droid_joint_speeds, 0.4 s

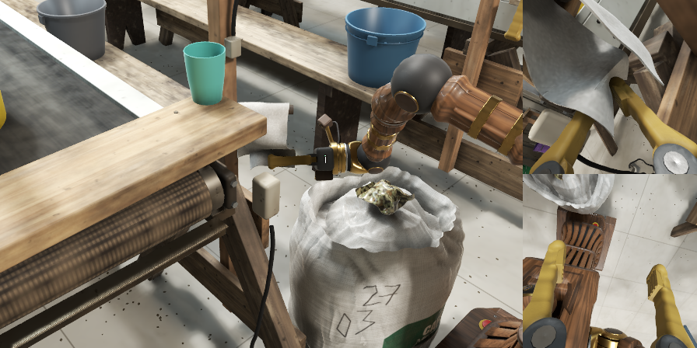R joints 132 36 86 101 127 103 -111, 375 -144 958, 0 0 -100, 0 -100 0, 100. L joints 110 11 22 91 42 88 116, 617 342 717, 67 74 -7, 58 -59 -56, 2. Torso joints 136. Camera -31 983 1344, 59 -55 -59, -68 -74 1

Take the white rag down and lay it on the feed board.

[0.00, 0.00, 0.00, 0.00, 0.00, 0.00, 0.00, 0.00, 0.28, -0.11, -0.21, 0.30, 0.07, -0.08, -0.53, 0.94, 0.000]
